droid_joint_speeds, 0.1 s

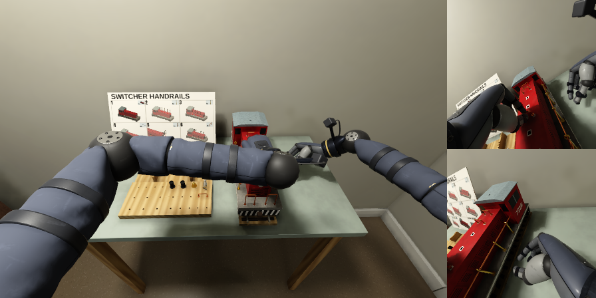R joints 62 51 -67 68 -62 56 -165, 615 -240 888, -30 75 -59, 95 14 -29, 4, tips 15 32 125, 16 60 125, 6 43 74, -10 40 66, -21 39 59. L joints 86 -2 -95 95 26 -98 102, 556 -117 974, 40 1 -92, -91 -10 -40, 0, tips 15 -40 124, 17 -54 125, 7 -44 67, -10 -41 59, -22 -40 54. Torso joints 658. Base. Camera 135 -2 1378, 76 -2 -65, -2 -100 0

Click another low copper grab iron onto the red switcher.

[0.00, 0.00, 0.00, 0.00, 0.00, 0.00, 0.00, 0.95, 0.000, 0.000, 0.000, 0.000, 0.000, 0.000, 0.000, 0.000, 0.000, 0.000, 0.000, 0.000, 0.000, 0.000, 0.000, -0.01, -0.02, 0.00, 0.00, -0.01, -0.03, 0.01, 1.00, 0.000, 0.000, 0.000, 0.000, 0.000, 0.000, 0.000, 0.000, 0.000, 0.000, 0.000, 0.000, 0.000, 0.000, 0.000, 0.000, 0.000, 0.000, 0.00]
